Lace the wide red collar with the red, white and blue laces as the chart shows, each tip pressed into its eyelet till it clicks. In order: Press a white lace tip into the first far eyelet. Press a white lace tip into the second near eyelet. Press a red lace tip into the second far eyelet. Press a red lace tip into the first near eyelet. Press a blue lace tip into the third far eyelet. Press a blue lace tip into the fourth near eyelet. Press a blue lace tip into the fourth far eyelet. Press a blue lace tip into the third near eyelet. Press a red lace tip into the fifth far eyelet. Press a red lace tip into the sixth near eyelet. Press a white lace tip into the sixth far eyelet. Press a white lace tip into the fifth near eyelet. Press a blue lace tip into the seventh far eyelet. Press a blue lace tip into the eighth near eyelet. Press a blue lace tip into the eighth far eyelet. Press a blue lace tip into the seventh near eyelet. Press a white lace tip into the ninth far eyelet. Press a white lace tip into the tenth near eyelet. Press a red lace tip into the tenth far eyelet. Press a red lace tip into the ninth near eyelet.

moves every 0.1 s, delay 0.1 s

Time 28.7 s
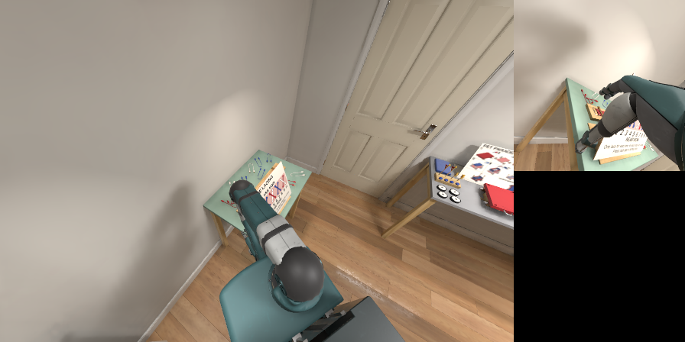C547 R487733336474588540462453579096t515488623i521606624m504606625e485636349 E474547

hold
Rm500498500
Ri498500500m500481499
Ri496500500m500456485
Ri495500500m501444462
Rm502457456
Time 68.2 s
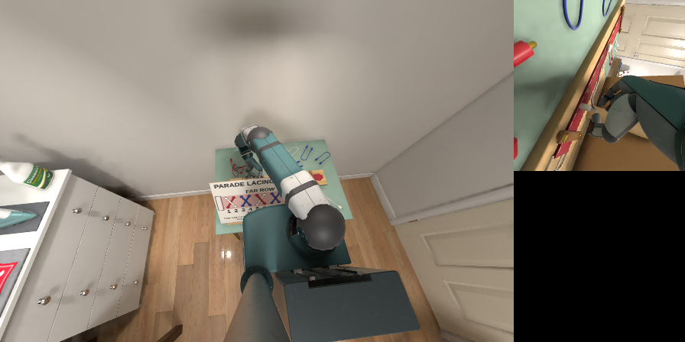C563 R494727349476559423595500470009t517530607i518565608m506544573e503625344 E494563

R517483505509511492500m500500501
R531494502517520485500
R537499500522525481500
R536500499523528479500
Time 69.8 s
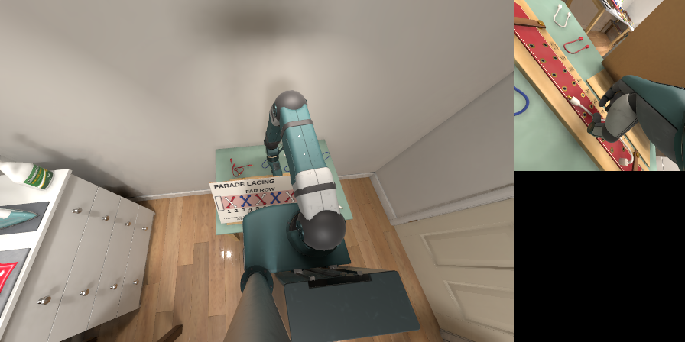C563 R525728354491600497531500405008t518531607i518564608m506543574e524593350 E494563

R514516503500505500500i500495500
R513519503500505500500t500502500i500495500
R508517503i500495500
R503512501500501500500t500502500i501495500
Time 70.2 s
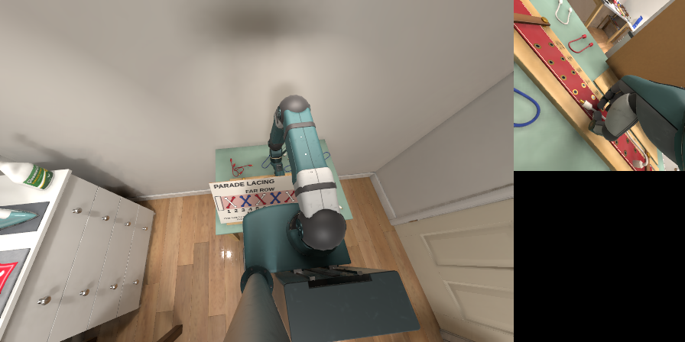C563 R530734355491600497526500403001t518535607i518558608m506543574e527598351 E494563

R500507500t500497500i501495500
Ri501495500
R500502501i500496500
Ri500496500
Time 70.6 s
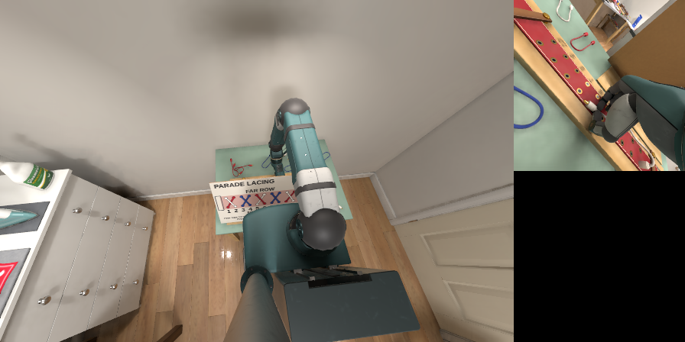C563 R530736355491600497525500403000t517533607i520552607m506543574e528601352 E494563

Ri500496500
Rt500502499i500499500
Rt501506498i501497498m500500498
Rt501509496i501495496m500500497
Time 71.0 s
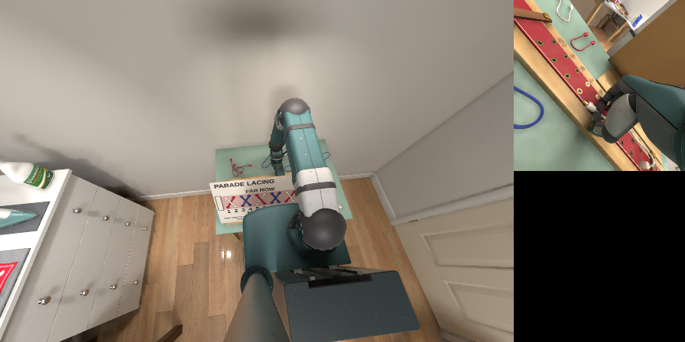C563 R531736355491600497525500403000t518533606i520549607m506543574e529601352 E494563

Ri501494497m500500497
Rt500508497m500500497
Rm500500497
R500500500i501494497m500500497
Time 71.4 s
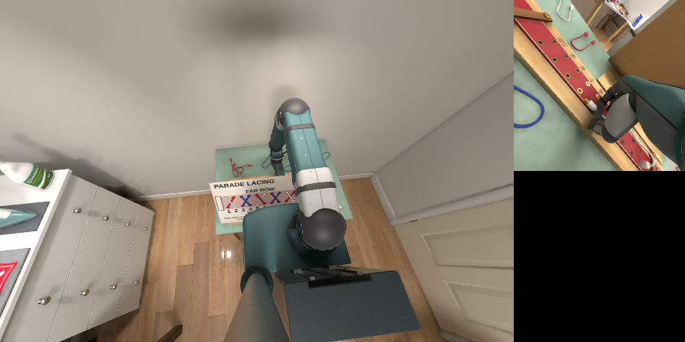C563 R531736355491600497525500403000t518535606i520549606m506543570e529601352 E494563

R500497500m500500497
R500492500i501493496m500500497
R500486500t500506497i501495497m500500497
R500482500t500504498i501497498m500500497
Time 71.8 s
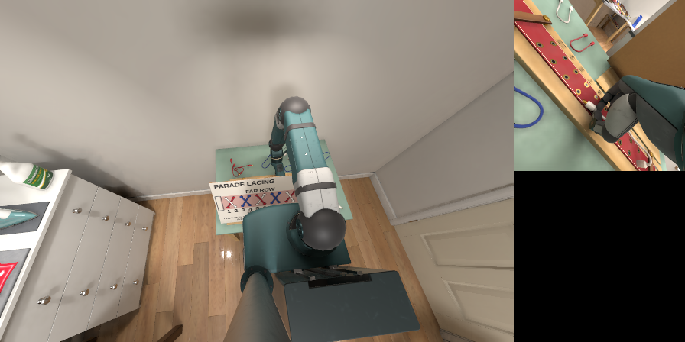C563 R530734355491600498525500403000t518535606i520549607m506544566e529600352 E494563

R500481500m500501498
R500487500
Rm500501500
Ri500496498m500500501
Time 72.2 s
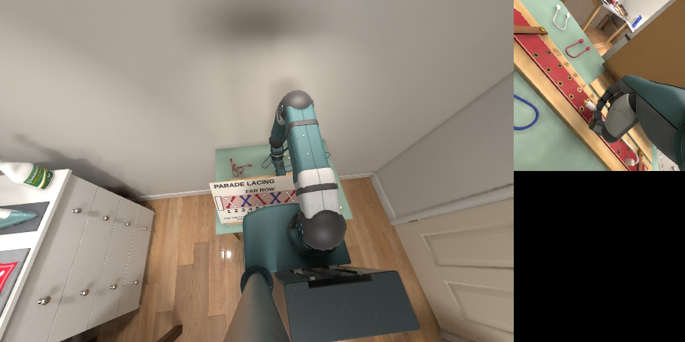C563 R530728355491600498525500403000t518535606i520550607m506544564e529593350 E494563

hold
hold
Rt500505498
Rt500504498
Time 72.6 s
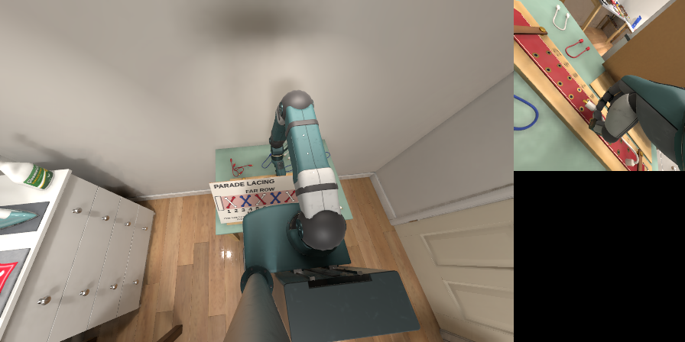C563 R530728355491600497525500403000t518535606i520550607m506544565e529593350 E494563

hold
R497493499499498501500
R491480499498494502500
R483465498495488505500
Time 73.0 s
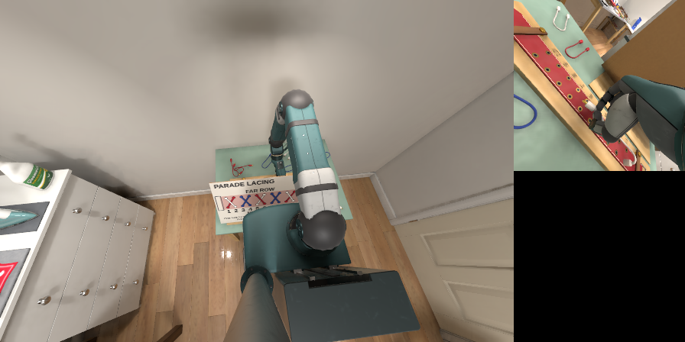C563 R529726355490599496528499404000t518535607i520550607m506544565e528593350 E494563

R475451497491481508500t500505498
R465449493487475510500i501495498m500500499
R454457488485471511500t500506497i501495497
R446466484485469511500t500507497i500494497m500501498
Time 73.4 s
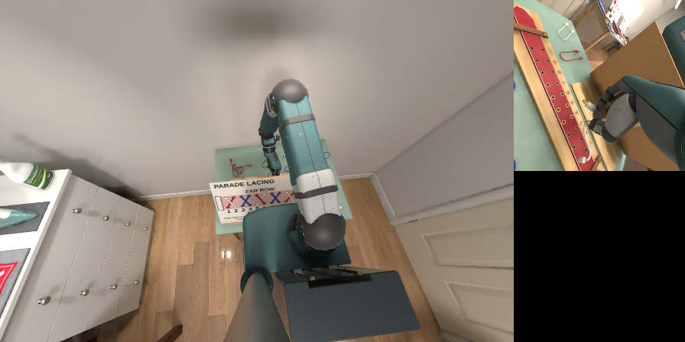C563 R519709353483597482550493414000t518535607i520550607m506544565e520581345 E494563

R442470482484468511500t500508496i499493495
R444480479483468511500t500509496i500493495
R449496477482470510500
R459519475481473509500
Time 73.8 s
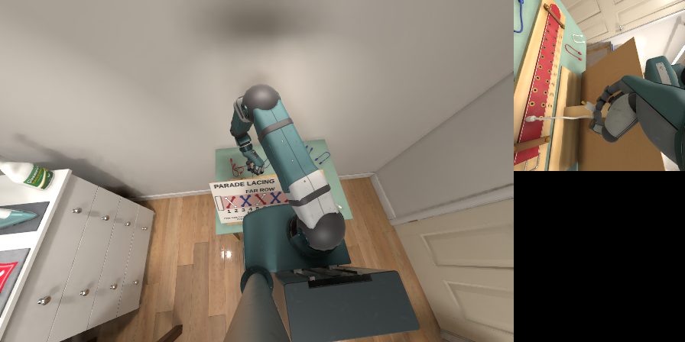C563 R493696342485585450587488452000t518536607i520549607m506545563e502579337 E494563

R472543473480477509500
R497553478480485510500
R526549487480495510500
R543538501481504511500
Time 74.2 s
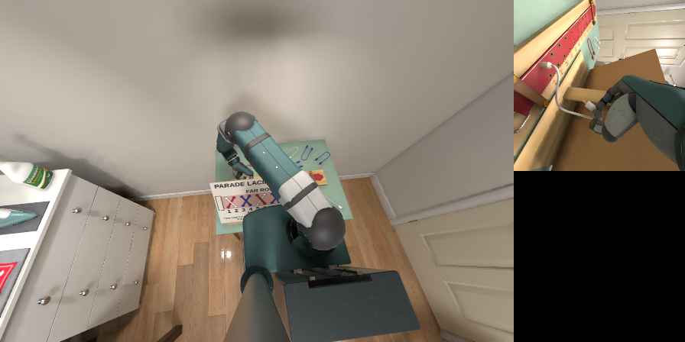C563 R486712331493566425598491482000t518536607i519549607m506545563e489599335 E494563

R546528517483509511500
R534521524488510509500
R519519520493507505500
R507514512497503502500
